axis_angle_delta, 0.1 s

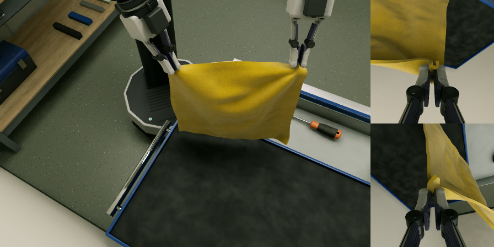R 691 -58 1300, 34 25 -91, -48 88 6, 5. L 763 196 1301, 48 -18 -86, 37 93 0, 4. Camera 1087 -117 1766, -47 9 -88, 28 96 -5

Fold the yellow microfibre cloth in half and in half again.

right position: -1.1 0.0 2.8; rotation: 0.45 -0.89 0.06 0.9; gripper: 0.7
left position: -1.1 0.2 2.8; rotation: -0.56 -0.83 -0.05 1.1; gripper: 0.0
